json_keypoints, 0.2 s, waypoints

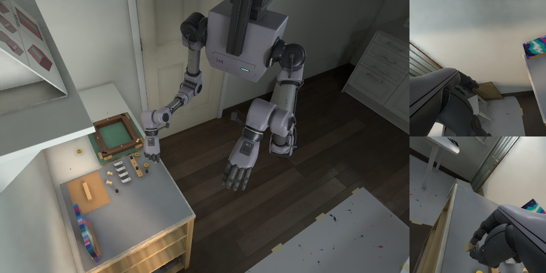R 404 -211 82, 5 4 -100, 81 59 6, 0, tips 14 38 124, 21 54 126, 5 44 64, -12 41 57, -27 39 52. L 520 209 436, 0 0 -100, -100 0 0, 96, tips 15 12 123, 26 -105 124, 5 -106 125, -16 -106 122, -40 -102 103. Base. Camera 1032 306 1142, -63 -26 -73, -46 88 8
{"right": {"points": [397.9, -215.4, 202.2, 395.9, -217.0, 81.9, 412.0, -205.2, 83.1], "thumb": [14.0, 37.7, 123.9], "index": [21.0, 53.9, 125.7], "middle": [5.0, 43.8, 63.5], "ring": [-11.6, 41.0, 56.8], "little": [-27.5, 38.9, 51.6]}, "left": {"points": [519.9, 208.7, 556.2, 461.9, 208.6, 436.2, 577.9, 208.6, 436.2], "thumb": [15.0, 12.0, 123.1], "index": [25.9, -105.4, 124.4], "middle": [5.0, -106.2, 125.3], "ring": [-16.1, -106.3, 121.7], "little": [-39.7, -102.0, 103.2]}, "base": [0.0, 0.0, 0.000]}

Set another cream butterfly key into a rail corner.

{"right": {"points": [396.7, -214.8, 211.3, 394.4, -216.5, 90.9, 410.8, -204.5, 92.1], "thumb": [17.4, 48.7, 120.7], "index": [20.0, 43.4, 120.9], "middle": [5.0, 44.5, 63.1], "ring": [-11.6, 43.5, 55.5], "little": [-27.5, 40.2, 50.5]}, "left": {"points": [519.8, 208.7, 556.2, 461.8, 208.7, 436.2, 577.8, 208.7, 436.2]}, "base": [-0.1, -0.1, 0.000]}
